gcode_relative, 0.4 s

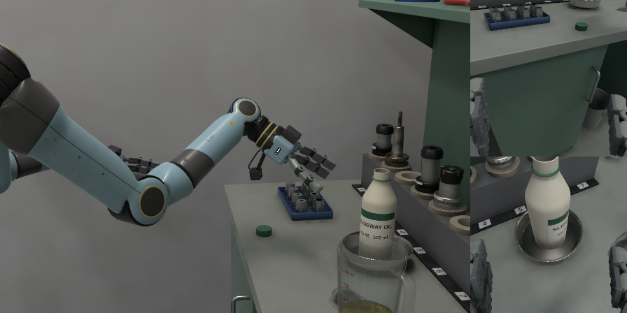R 622 -500 177, 29 -78 -56, -94 -34 0, 104. L 614 47 69, 31 -92 -25, -95 -32 -1, 104. Camera -439 -1082 599, 75 59 -29, 62 -79 0

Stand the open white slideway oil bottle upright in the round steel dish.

M2
